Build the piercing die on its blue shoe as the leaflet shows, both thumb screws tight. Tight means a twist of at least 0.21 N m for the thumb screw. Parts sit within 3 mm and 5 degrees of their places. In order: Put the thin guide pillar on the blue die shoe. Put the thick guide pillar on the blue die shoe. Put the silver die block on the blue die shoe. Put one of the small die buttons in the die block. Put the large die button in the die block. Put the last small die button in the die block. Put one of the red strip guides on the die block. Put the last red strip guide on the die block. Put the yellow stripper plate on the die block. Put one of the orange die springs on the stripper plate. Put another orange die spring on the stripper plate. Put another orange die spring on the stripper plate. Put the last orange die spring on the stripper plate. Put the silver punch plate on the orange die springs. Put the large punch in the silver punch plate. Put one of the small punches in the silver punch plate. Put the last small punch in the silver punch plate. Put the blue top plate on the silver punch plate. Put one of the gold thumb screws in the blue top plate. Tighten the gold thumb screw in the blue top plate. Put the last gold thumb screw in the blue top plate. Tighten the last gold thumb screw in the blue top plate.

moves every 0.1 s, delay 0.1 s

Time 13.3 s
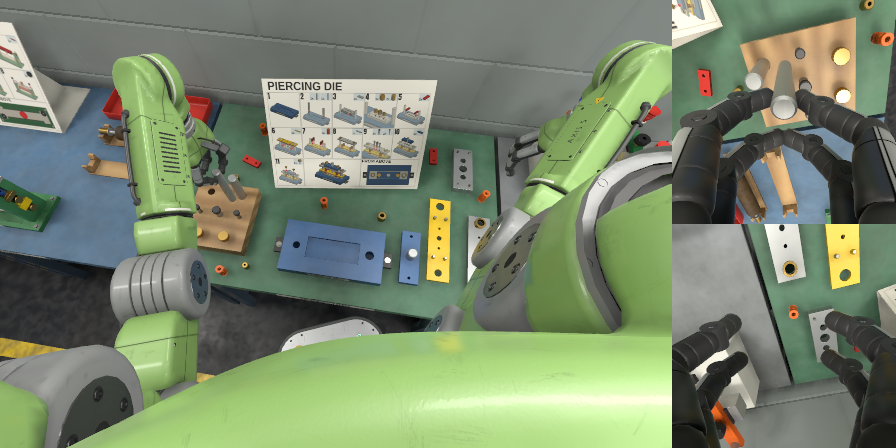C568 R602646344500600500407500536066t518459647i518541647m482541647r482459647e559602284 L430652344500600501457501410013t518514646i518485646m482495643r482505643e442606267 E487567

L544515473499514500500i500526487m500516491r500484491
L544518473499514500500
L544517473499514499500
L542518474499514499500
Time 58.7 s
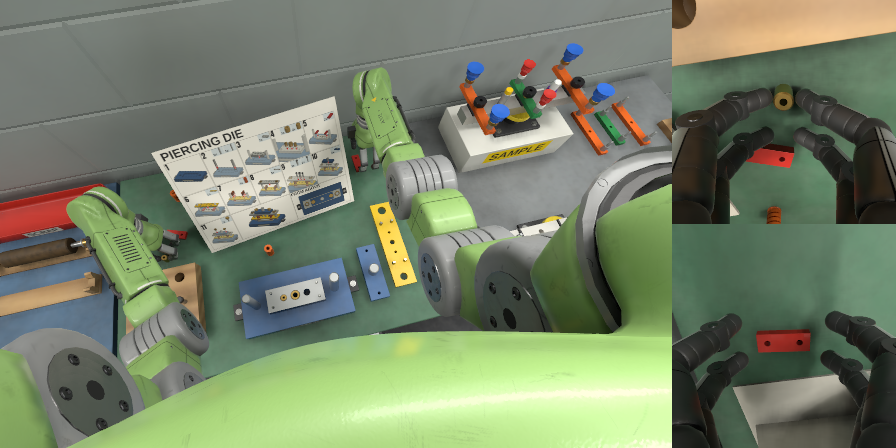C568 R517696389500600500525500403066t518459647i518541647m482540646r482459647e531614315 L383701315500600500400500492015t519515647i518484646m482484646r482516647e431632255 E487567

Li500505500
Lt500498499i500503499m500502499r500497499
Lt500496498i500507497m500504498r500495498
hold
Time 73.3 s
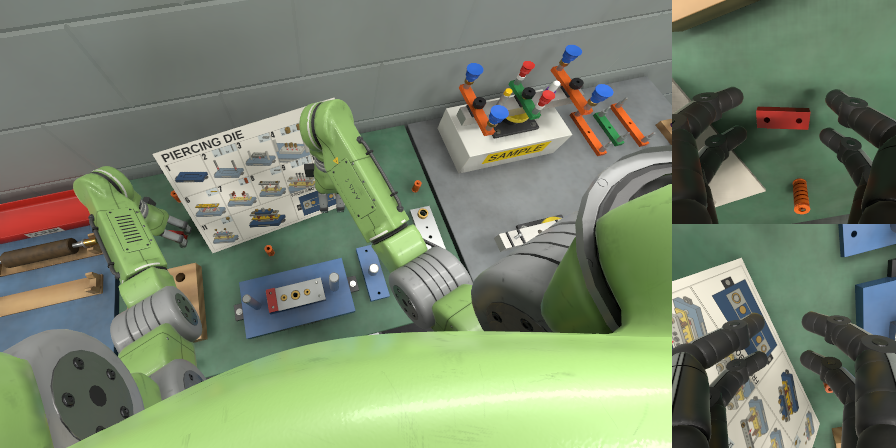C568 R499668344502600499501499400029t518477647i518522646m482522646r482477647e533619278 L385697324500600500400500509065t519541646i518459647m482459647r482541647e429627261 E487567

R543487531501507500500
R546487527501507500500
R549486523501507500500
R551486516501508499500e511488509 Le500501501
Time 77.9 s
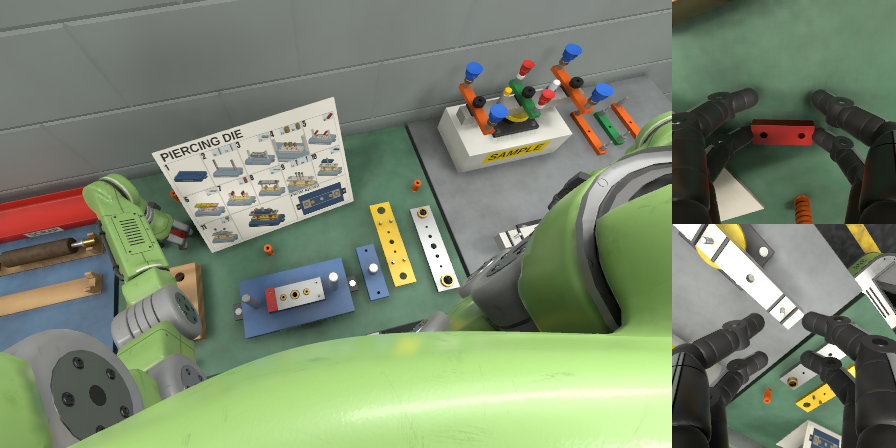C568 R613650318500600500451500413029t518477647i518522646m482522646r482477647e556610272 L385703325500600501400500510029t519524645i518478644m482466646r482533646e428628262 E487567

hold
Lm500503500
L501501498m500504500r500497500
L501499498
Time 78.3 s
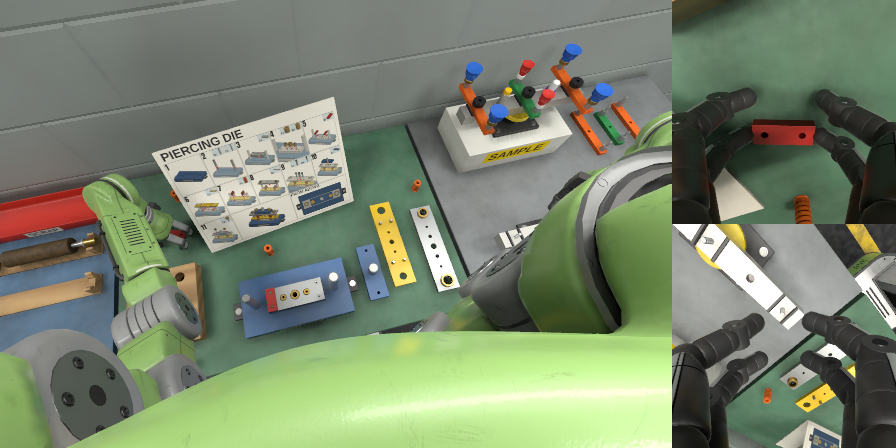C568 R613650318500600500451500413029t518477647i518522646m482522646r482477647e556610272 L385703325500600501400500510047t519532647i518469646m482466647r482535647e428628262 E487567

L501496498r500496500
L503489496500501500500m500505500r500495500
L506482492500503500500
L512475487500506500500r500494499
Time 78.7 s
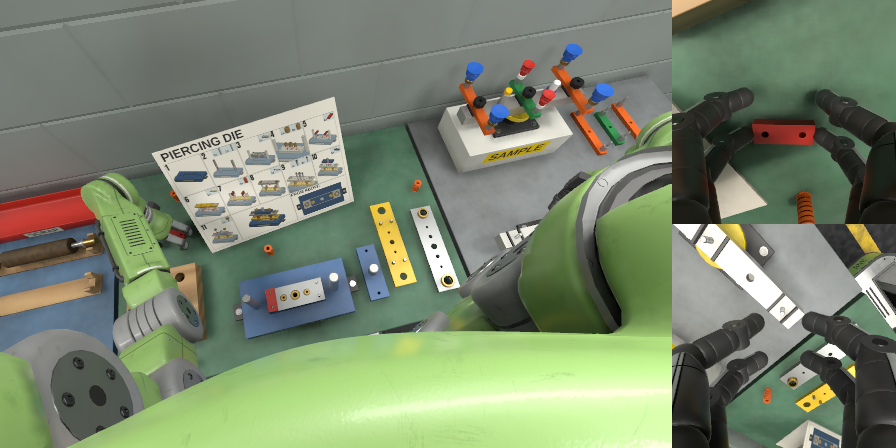C568 R613650318500600500451500413029t518477647i518522646m482522646r482477647e556610271 L386699323500600501401500512048t519532647i518468646m482466647r482535647e430628259 E487567

L519472482500508500500m500506499r500494499
L529475478500511500500r500493499
L537480475499515500500
L543485477499517500500m500507499r500493499
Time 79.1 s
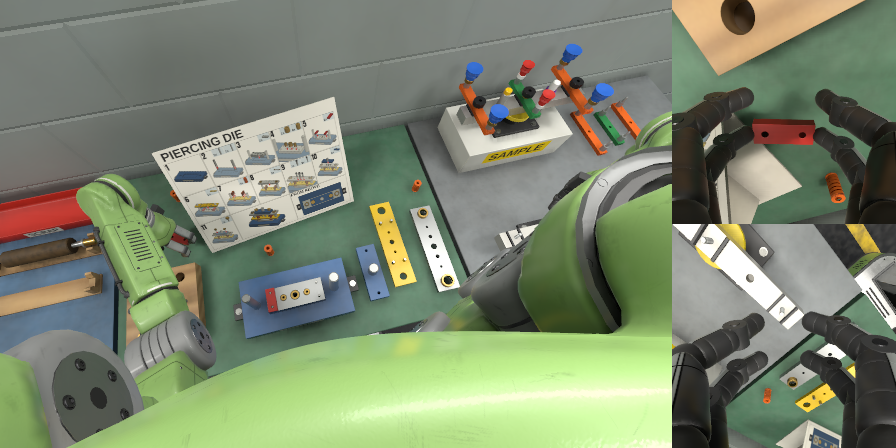C568 R613650318500600500451500413029t518477647i518522646m482522646r482477647e556610272 L398689315499600501404499528048t519532647i518468646m482466647r482534647e439627248 E487567

L547489481499517499500r500492499e520494470
L549493485499518499500m500507498
L550495489500518499500m500508498e512500475
L551499491500518499500r500491499e508503477
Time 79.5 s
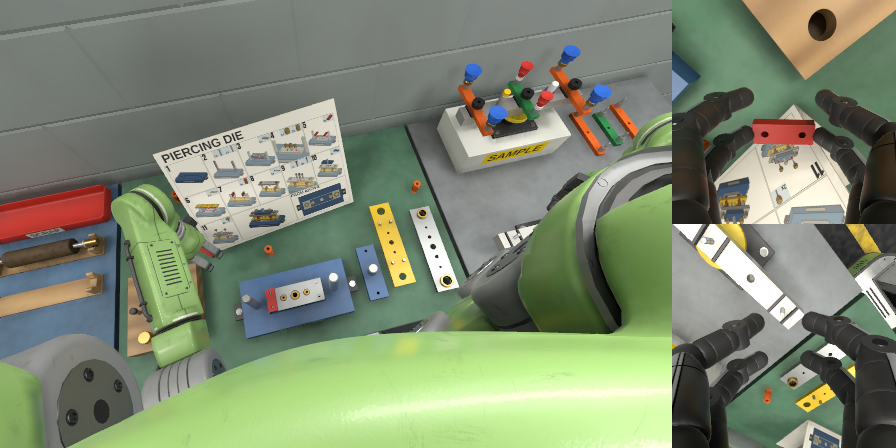C568 R613651318500600500451501413029t518477647i518522646m482522646r482477647e556611272 L418686308499600501414499551048t519532647i518468646m482466647r482534647e446627236 E487567

L552500493500518499500e503501481
L552501494500518499500m500508498
L553501494500517499500m500509498r500490498
L553501493500517499500
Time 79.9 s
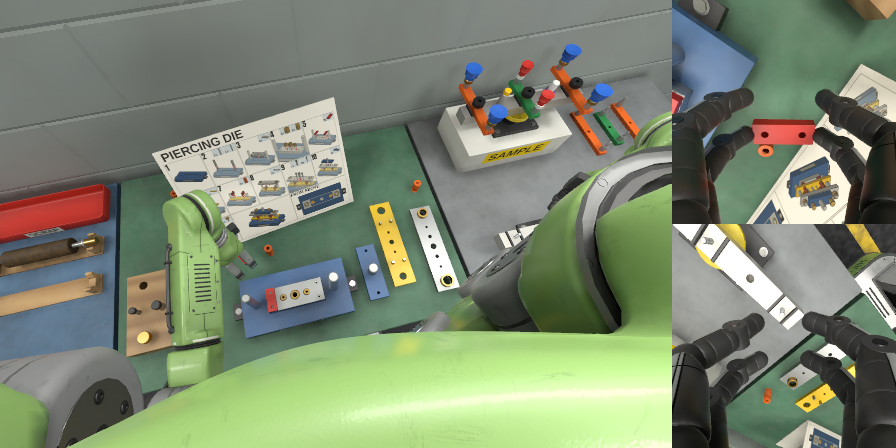C568 R613650318500600500451500413029t518477647i518522646m482522646r482477647e556611272 L440685306499600501430499572048t519532647i518468646m482466646r482534647e446626229 E487567

L552502491499518499500
L550502487500518498500m500510499r500490498
L549501484500518498500r500489498
L547501479500518499500
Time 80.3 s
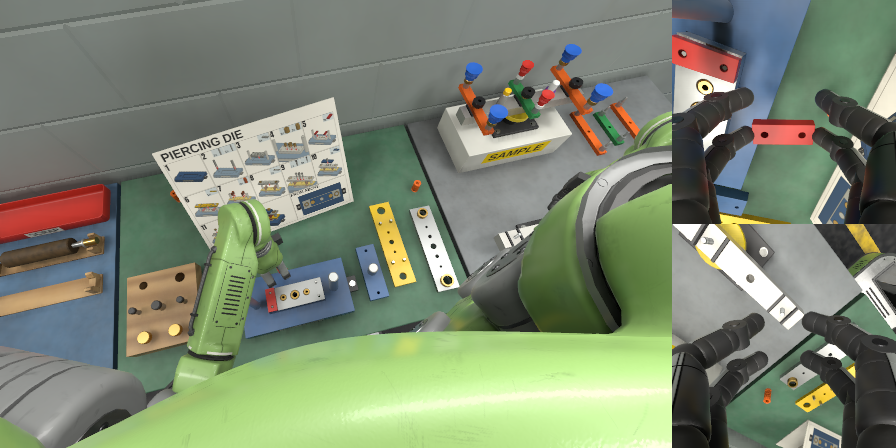C568 R613650318500600500451500413029t518477647i518522646m482522646r482477647e556611272 L462686301499600500451499587048t519532647i518468646m482466647r482534647e443627226 E487567

L544501476500517499500m500511498
L535503475500514498500r500489497
L527504477499511498500m500512498
L518504482499508499500r500489497
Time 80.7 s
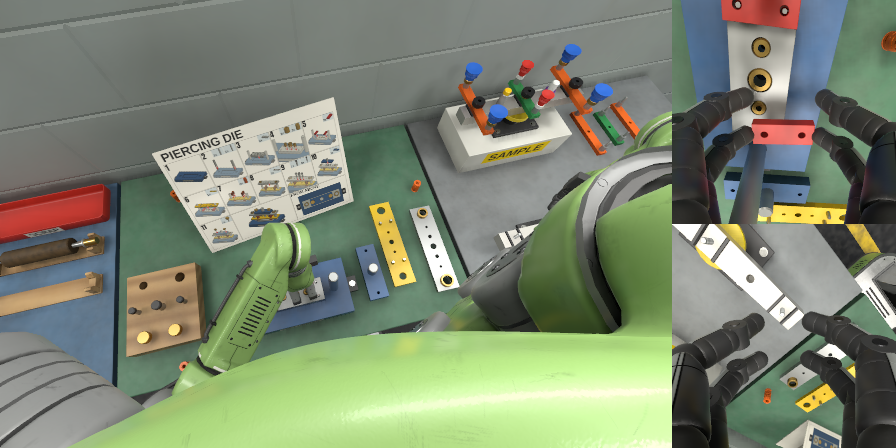C568 R613650318500600500451500413029t518477647i518522646m482522646r482477647e556611272 L477687292499600501470499596048t519532647i518468646m482466647r482533646e439627225 E487567

L511504488500506499500r500488498
L505502494m500513498r500488498
hold
Lm500513497
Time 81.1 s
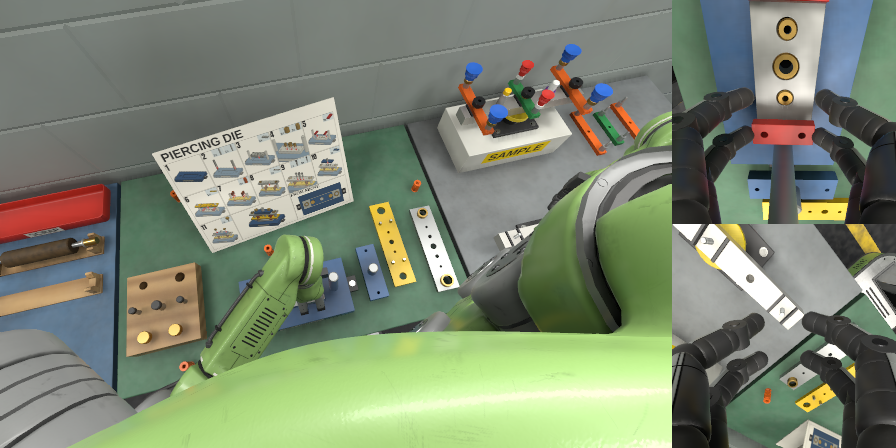C568 R613650318500600500451500413029t518477647i518522646m482522646r482477647e556611272 L481688289500600501476499597048t519532647i518468646m482466647r482533646e437627225 E487567

hold
L500500499m500514497r500487498
L500501500499500501500
L500501500498500502500
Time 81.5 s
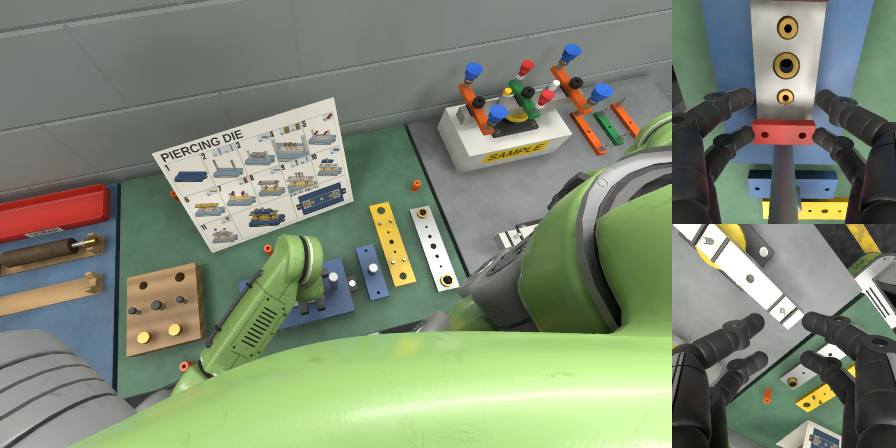C568 R613650318500600500451501413029t518477647i518522646m482522646r482477647e556611272 L481688289500600500475500597048t519532647i518468646m482467647r482534647e438627225 E487567

L500502500m500514497r500486497
L499503500
L499503499r500485497
L499503499
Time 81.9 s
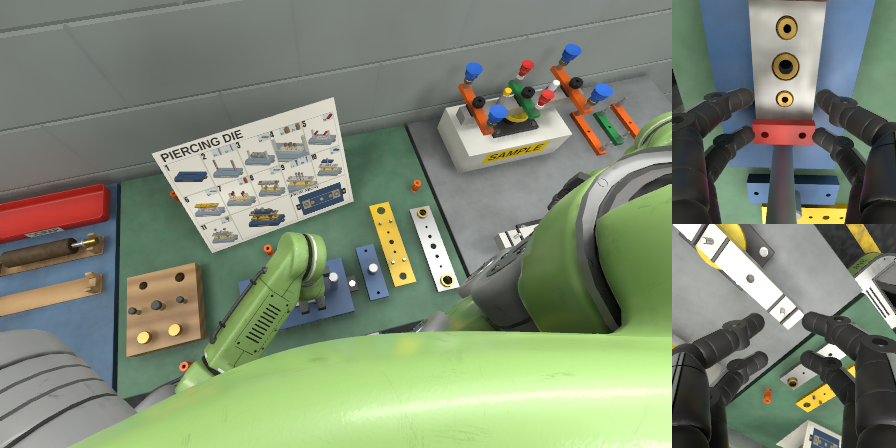C568 R613650318500600500451500413029t518477647i518522646m482522646r482477647e556611272 L481690289498600499475501597048t519532647i518468646m482467647r482534647e438628226 E487567

L500503499m500515497
L500503499
L499503499r500484497
L499503499
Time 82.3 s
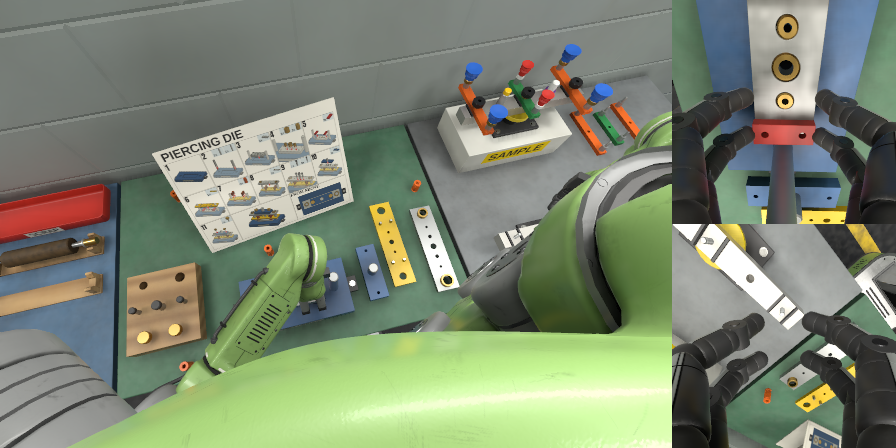C568 R613650318500600500451500413029t518477647i518522646m482522646r482477647e556611272 L481691289498600499475501597048t519532647i518468646m482467647r482534647e438628226 E487567

hold
Lm500516497r500484497
hold
Lr500483497
R499499499500501500500 Lt500503500i500497500m500513497r500486497
R499499499500507500500 Lt500509500i500491500m500507498r500493498
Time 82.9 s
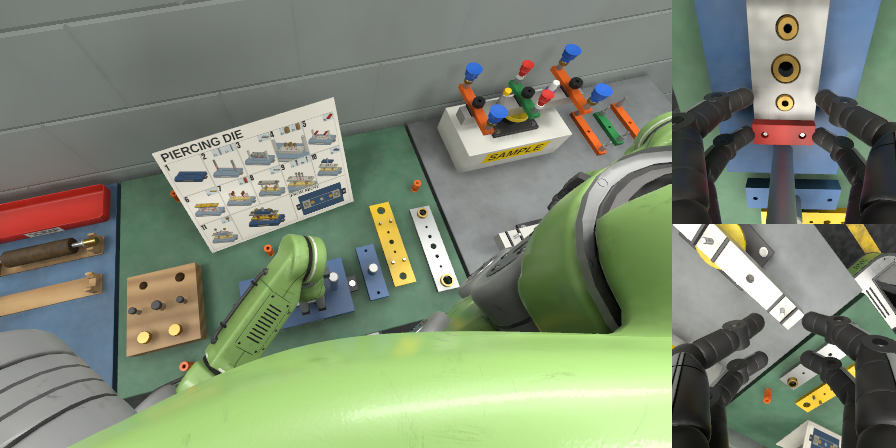C568 R613650318500600500451500413029t518477647i518522646m482522646r482477647e556611272 L481692289498600499475501597048t519532647i518468646m482467647r482534647e438628226 E487567

R499499499500514500500 Lm500505498r500494499
R500500500500521500500 Lm500504499r500495499
R500500499500527500500 Lm500503499r500496499
R499499499500532500500 Lm500502499r500498499
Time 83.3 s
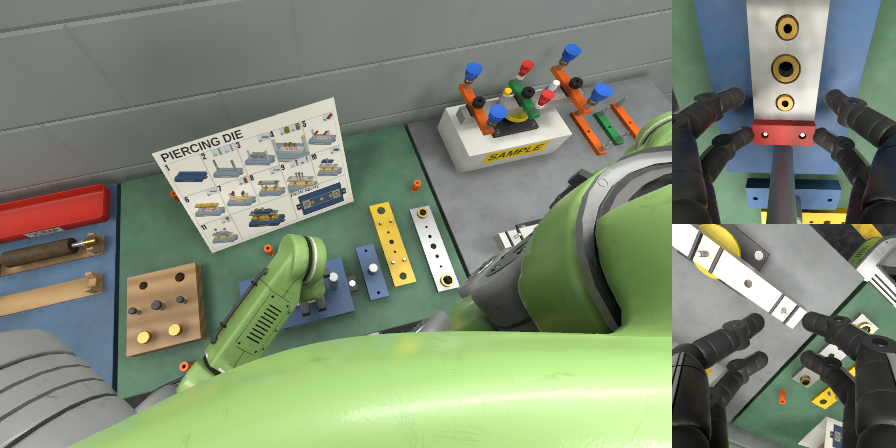C568 R613651318500600500431500427029t518477647i518522646m482522646r482477647e556612272 L481692289498600499475501597065t519541647i518460646m482466646r482534646e438628226 E487567

R499499499500533500500e500500500 Lm500500499r500499500
R499499499500530500500 Lm500499500r500499500
R499500499500526500500e500500500 L500498499i500499500m500498500r500501500
R499500499500520500500 L501490500500499500500m500497501r500502500
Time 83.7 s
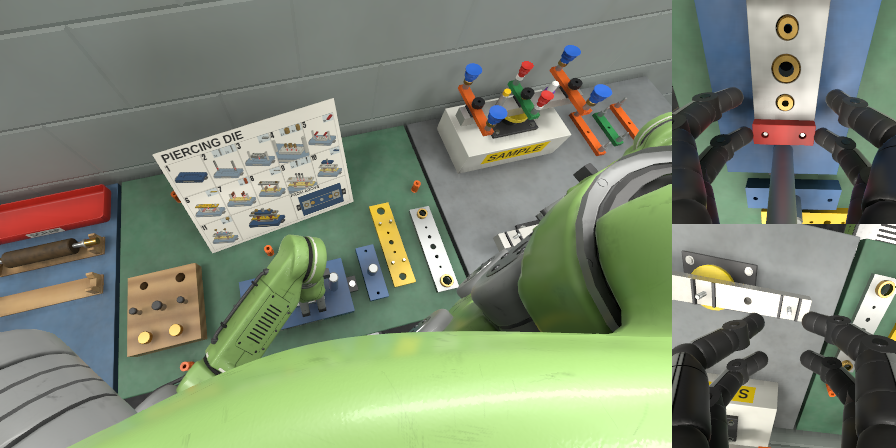C568 R613651318500600500406500465029t518477647i518522646m482522646r482477647e556614272 L481692289498600499475501597066t519541647i518459646m482465646r482535646e438628226 E487567

R500499499500513500500e500496500 L504481501500497500500m500495501r500503500e501499502
R500499499500506500500 L511480503500492500500m500495501r500504500
L519485506500487500500r500504500
L529492511500481500500
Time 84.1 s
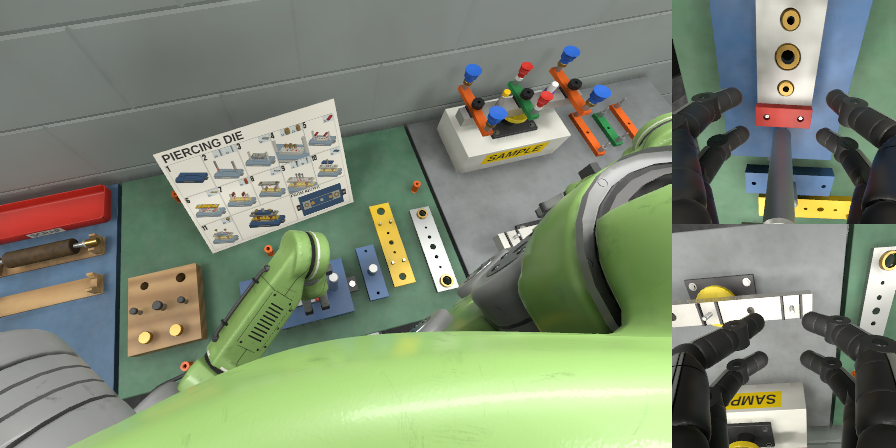C568 R613651318500600500402500481029t518477647i518522646m482522646r482477647e556613272 L484686290499600499467501594066t519541647i518459646m482460647r482539646e440628230 E487567

L537497516500475500500r500502500
L542501521500469499500
L545503526501466499500
L545503530501464499500
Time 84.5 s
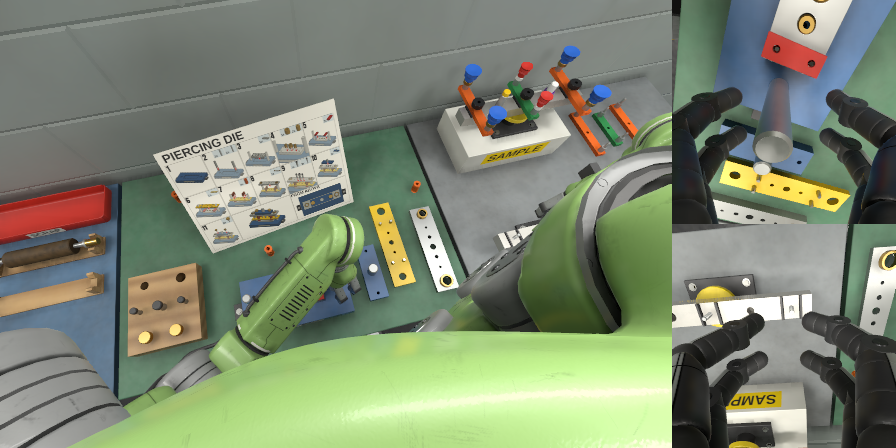C568 R613651318500600500402500481029t518477647i518522646m482522646r482477647e556613272 L500685298499600498433500574066t519541647i518459646m482459647r482541646e452631244 E487567

L543504533501463499500
L539507535501464499500
L536511537501465499500
L531514539502467499500
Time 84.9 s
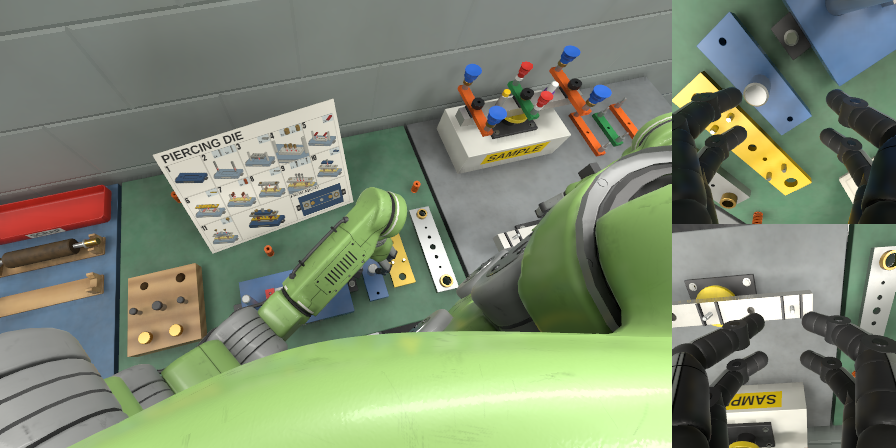C568 R613652318500600500402500481029t518477647i518522646m482522646r482477647e556613272 L518688312499600498405499530066t519541647i518459646m482459647r482541646e468630260 E487567

L527515538502469499500
L521514533502474499500
L516512528502479499500
L510510520501485499500
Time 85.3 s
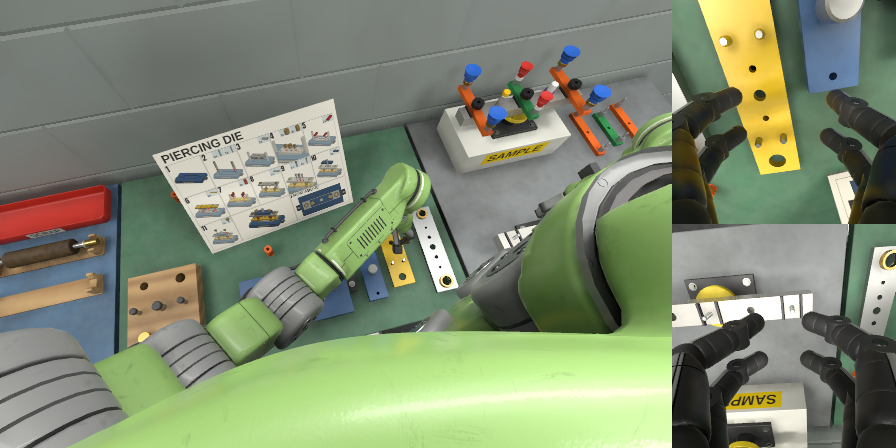C568 R613652318500600500402500481029t518477647i518522646m482522646r482477647e555613272 L529695328498600499401498488066t519541647i518459646m482459647r482541646e479624273 E487567

L505507513501490498500
L501504506
L499501501501499499500
hold
